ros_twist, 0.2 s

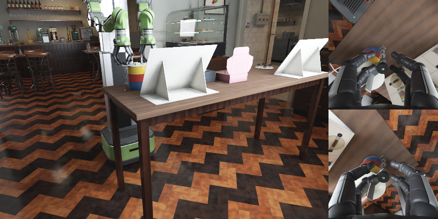R 591 -179 993, 0 0 -100, -67 -74 0, 34, tips 18 -25 147, 18 25 146, -18 25 146, -18 -25 146. L 561 1 992, 0 1 -100, 68 74 1, 34, tips 18 25 146, 18 -25 147, -18 -25 147, -18 25 147. Base. Camera 1823 -597 1160, -82 46 -34, 49 87 -2

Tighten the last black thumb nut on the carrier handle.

right_twist: {linear: {x: 0.008, y: 0.003, z: -0.002}, angular: {x: -0.02, y: -0.03, z: 0.55}}
right_gripper: {position: 0.024}
right_thumb: {thumb_x: 0.000, thumb_y: 0.025, thumb_z: 0.000}
right_index: {index_x: 0.000, index_y: -0.029, index_z: 0.000}
right_middle: {middle_x: 0.000, middle_y: -0.020, middle_z: 0.003}
right_ring: {ring_x: 0.000, ring_y: 0.027, ring_z: 0.000}
left_twist: {linear: {x: -0.005, y: -0.006, z: 0.000}, angular: {x: 0.01, y: 0.00, z: 0.50}}
left_gripper: {position: 0.024}
left_thumb: {thumb_x: 0.000, thumb_y: -0.025, thumb_z: 0.000}
left_index: {index_x: 0.000, index_y: 0.025, index_z: 0.002}
left_middle: {middle_x: 0.000, middle_y: 0.031, middle_z: 0.001}
left_ring: {ring_x: 0.000, ring_y: -0.024, ring_z: 0.000}
cmd_vel: {linear: {x: 0.000, y: 0.000}, angular: {z: 0.00}}
